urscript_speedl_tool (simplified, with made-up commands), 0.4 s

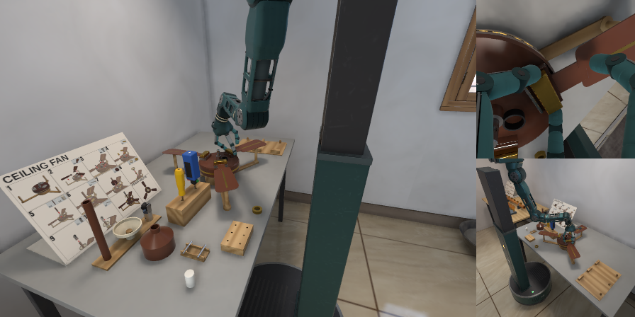R -48 394 1008, 28 94 17, 95 -25 -20, 68, tips 0 -27 150, 43 25 153, -44 25 155. Base. Camera 1249, -1 41 91, 100 3 0

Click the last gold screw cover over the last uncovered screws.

speedl(in_tool([-0.004, -0.003, 0.017, 0.00, 0.00, 0.00]), a=5)
rq_move(164)
set_thumb([0.000, 0.000, 0.000])
set_index([0.000, 0.000, 0.000])
set_middle([0.000, 0.000, 0.000])
set_base([0.000, 0.000, 0.000])
